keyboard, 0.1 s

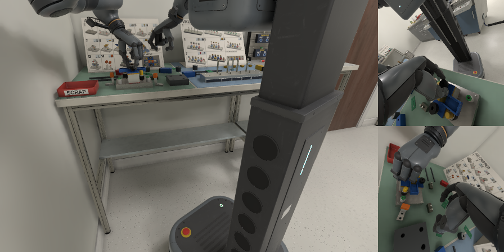R -119 117 918, -1 100 0, -92 -1 40, 21, tips 17 21 108, 26 72 109, 6 44 75, -13 40 67. L -230 158 809, 1 100 0, -94 1 35, 11, tips 18 -27 123, 25 -66 125, 6 -44 75, -13 -40 67. Base. Camera 1104, 0 48 88, 100 -1 0

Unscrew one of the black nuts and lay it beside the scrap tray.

R> x1 L> f1 q11 x11 thumb 0 -6 -1 index -1 4 -1 middle 0 0 -4 ring 0 -1 -3
